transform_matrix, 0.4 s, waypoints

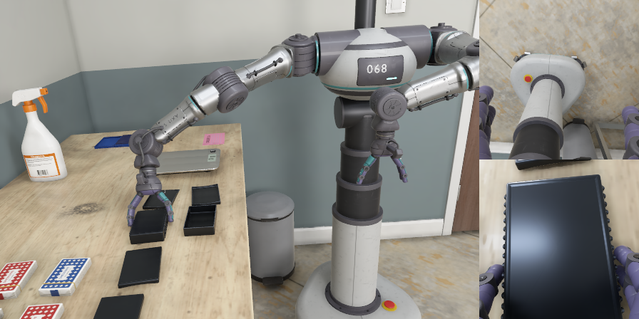R 314 -558 16, 56 4 -83, 7 -100 0, 74, tips 0 -43 96, 8 42 97, -8 42 97. L 273 -40 57, 0 0 -100, 0 -100 0, 83, tips 0 50 96, 8 -49 97, -8 -49 97. Camera 1032 -346 430, -93 -1 -37, 2 100 -7
right matrix: 0.824 0.071 0.562 0.314 0.057 -0.997 0.043 -0.558 0.564 -0.004 -0.826 0.016; gripper: 0.074; thumb: 0.000 -0.043 0.096; index: 0.008 0.042 0.097; middle: -0.008 0.042 0.097
left matrix: 1.000 0.000 0.000 0.273 0.000 -1.000 0.000 -0.040 0.000 0.000 -1.000 0.057; gripper: 0.083; thumb: 0.000 0.050 0.096; index: 0.008 -0.049 0.097; middle: -0.008 -0.049 0.097

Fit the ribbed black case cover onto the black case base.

right matrix: 0.824 0.072 0.562 0.314 0.057 -0.997 0.044 -0.558 0.563 -0.004 -0.826 0.016; gripper: 0.053; thumb: 0.000 -0.034 0.097; index: 0.008 0.033 0.098; middle: -0.008 0.033 0.098
